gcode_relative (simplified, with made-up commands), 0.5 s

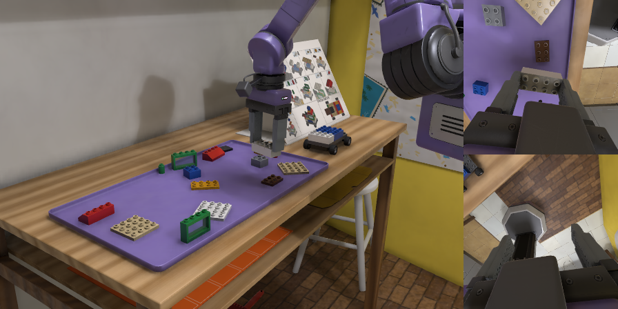R 401 -257 303, 0 0 -100, 0 -100 0, 94. L 400 312 108, 0 1 -100, -99 -17 0, 62. Camera -408 861 424, 82 -47 -34, -49 -87 0

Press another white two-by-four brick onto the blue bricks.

T2 G91 G1 X59.6 Y-127.5 Z0.0 A-0.1 B0.0 C5.2 S52.5
